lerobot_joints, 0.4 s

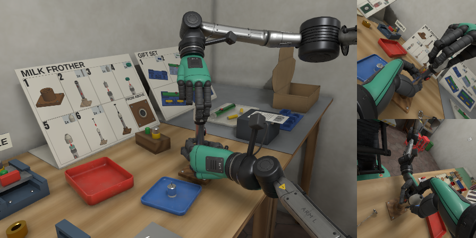R joints 85 6 -65 50 102 -97 -85, 530 33 170, 1 1 -100, -64 77 0, 29, tips 14 25 124, 23 68 125, 6 69 126, -10 43 56, -22 42 51. L joints 4 22 -33 111 -44 -29 145, 528 36 88, 63 -76 -17, -77 -64 -1, 16, tips 15 -32 124, 24 -63 125, 7 -63 125, -10 -43 56, -22 -42 51. Torso joints 239. Base. Camera 196 570 383, 56 -75 -34, -81 -59 -2
{"right_j1.pos": 85.0, "right_j2.pos": 5.8, "right_j3.pos": -65.2, "right_j4.pos": 49.6, "right_j5.pos": 102.4, "right_j6.pos": -97.1, "right_j7.pos": -85.1, "right_grip.pos": 30, "right_thumb_x.pos": 14.3, "right_thumb_y.pos": 24.8, "right_thumb_z.pos": 124.1, "right_index_x.pos": 22.5, "right_index_y.pos": 68.4, "right_index_z.pos": 125.4, "right_middle_x.pos": 5.9, "right_middle_y.pos": 68.7, "right_middle_z.pos": 126.0, "right_ring_x.pos": -9.8, "right_ring_y.pos": 43.0, "right_ring_z.pos": 55.9, "right_little_x.pos": -22.1, "right_little_y.pos": 42.1, "right_little_z.pos": 50.9, "left_j1.pos": 4.5, "left_j2.pos": 21.6, "left_j3.pos": -33.2, "left_j4.pos": 111.3, "left_j5.pos": -44.4, "left_j6.pos": -28.6, "left_j7.pos": 144.7, "left_grip.pos": 17, "left_thumb_x.pos": 15.5, "left_thumb_y.pos": -32.0, "left_thumb_z.pos": 123.7, "left_index_x.pos": 24.1, "left_index_y.pos": -62.8, "left_index_z.pos": 125.2, "left_middle_x.pos": 7.4, "left_middle_y.pos": -63.1, "left_middle_z.pos": 124.8, "left_ring_x.pos": -10.0, "left_ring_y.pos": -42.8, "left_ring_z.pos": 55.8, "left_little_x.pos": -21.9, "left_little_y.pos": -41.6, "left_little_z.pos": 50.6, "t1.pos": 239.5, "forward.pos": 0.0, "left.pos": 0.0, "turn_left.pos": 0.0}

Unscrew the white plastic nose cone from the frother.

{"right_j1.pos": 84.9, "right_j2.pos": 5.8, "right_j3.pos": -65.3, "right_j4.pos": 49.6, "right_j5.pos": 102.4, "right_j6.pos": -97.1, "right_j7.pos": -85.1, "right_grip.pos": 45, "right_thumb_x.pos": 15.2, "right_thumb_y.pos": 17.7, "right_thumb_z.pos": 124.2, "right_index_x.pos": 23.8, "right_index_y.pos": 75.5, "right_index_z.pos": 125.4, "right_middle_x.pos": 5.9, "right_middle_y.pos": 76.1, "right_middle_z.pos": 125.0, "right_ring_x.pos": -9.8, "right_ring_y.pos": 40.7, "right_ring_z.pos": 63.6, "right_little_x.pos": -21.3, "right_little_y.pos": 39.6, "right_little_z.pos": 56.9, "left_j1.pos": 4.5, "left_j2.pos": 21.5, "left_j3.pos": -33.2, "left_j4.pos": 111.4, "left_j5.pos": -44.5, "left_j6.pos": -28.6, "left_j7.pos": 144.7, "left_grip.pos": 1, "left_thumb_x.pos": 19.3, "left_thumb_y.pos": -67.0, "left_thumb_z.pos": 106.3, "left_index_x.pos": 20.9, "left_index_y.pos": -44.1, "left_index_z.pos": 118.0, "left_middle_x.pos": 5.5, "left_middle_y.pos": -45.4, "left_middle_z.pos": 116.5, "left_ring_x.pos": -10.1, "left_ring_y.pos": -43.0, "left_ring_z.pos": 55.7, "left_little_x.pos": -21.4, "left_little_y.pos": -41.2, "left_little_z.pos": 50.9, "t1.pos": 239.5, "forward.pos": 0.0, "left.pos": 0.0, "turn_left.pos": 0.0}
